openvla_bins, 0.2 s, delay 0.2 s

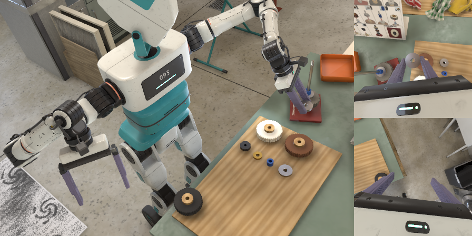R -213 213 991, 25 86 45, -94 33 -11, 128. L 475 -48 1273, 58 70 43, -44 70 -56, 50. Camera 1166, -15 -67 -72

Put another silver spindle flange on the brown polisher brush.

128 128 128 128 128 128 255 126 156 137 128 128 128 86
